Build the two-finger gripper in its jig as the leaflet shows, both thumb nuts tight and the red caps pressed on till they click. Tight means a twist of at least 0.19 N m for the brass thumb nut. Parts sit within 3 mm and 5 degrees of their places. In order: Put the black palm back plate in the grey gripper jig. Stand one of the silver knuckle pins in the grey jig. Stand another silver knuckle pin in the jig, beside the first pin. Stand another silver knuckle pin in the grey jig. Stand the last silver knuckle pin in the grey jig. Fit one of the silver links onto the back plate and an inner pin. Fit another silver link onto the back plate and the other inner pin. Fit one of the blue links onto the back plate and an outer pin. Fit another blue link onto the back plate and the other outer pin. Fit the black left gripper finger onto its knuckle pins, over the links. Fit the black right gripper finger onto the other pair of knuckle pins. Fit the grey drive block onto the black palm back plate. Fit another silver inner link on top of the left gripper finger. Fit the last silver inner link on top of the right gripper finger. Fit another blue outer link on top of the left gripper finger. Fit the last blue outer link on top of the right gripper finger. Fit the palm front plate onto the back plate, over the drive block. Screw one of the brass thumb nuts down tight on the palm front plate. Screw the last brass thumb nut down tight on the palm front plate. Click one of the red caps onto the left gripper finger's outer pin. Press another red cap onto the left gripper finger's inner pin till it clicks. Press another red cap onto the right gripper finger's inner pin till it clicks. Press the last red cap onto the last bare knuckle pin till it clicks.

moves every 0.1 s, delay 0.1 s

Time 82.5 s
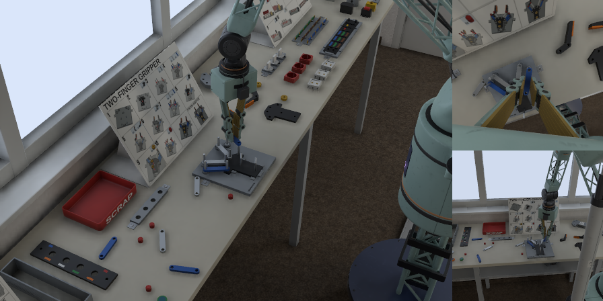C541 R510806627500600500585500553015e556613618

R500508500
R500512500
R500515500
R500517500
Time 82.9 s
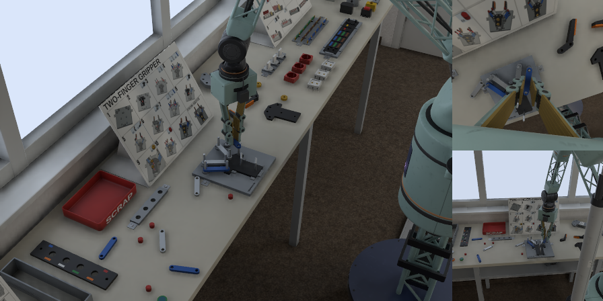C541 R510810627500600500585500553015e554616618

R500516500
R500514500
R500510500
R500504500
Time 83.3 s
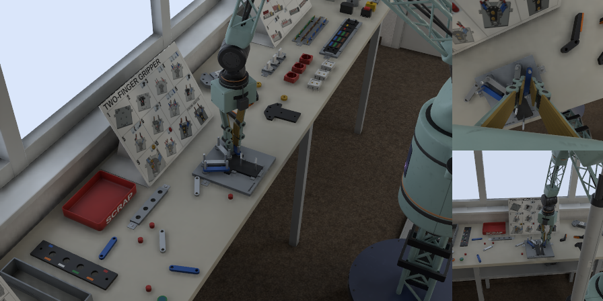C541 R510816627500600500585500553015e550621619

hold
hold
R500501500500500500510
R500501500500500500505
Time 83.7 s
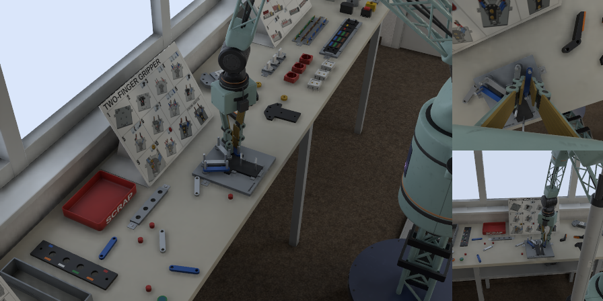C541 R510817627500600500585500553015e549622619

hold
R500500500
hold
hold
